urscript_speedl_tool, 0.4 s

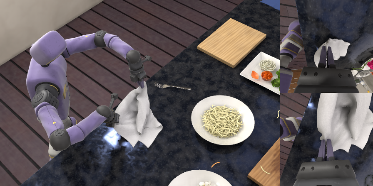R -202 1356 1010, 16 90 42, 98 -9 -19, 3. L -77 1306 1183, 14 98 -11, 73 -18 -67, 2. Camera 1440, -5 75 65, 100 6 0

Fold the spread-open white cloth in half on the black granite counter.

speedl(in_tool([-0.044, 0.046, -0.188, -0.37, -0.01, 0.08]), a=5) # right
rq_move(255) # right
speedl(in_tool([-0.020, 0.093, -0.132, -0.58, 0.02, -0.07]), a=5) # left
rq_move(252) # left
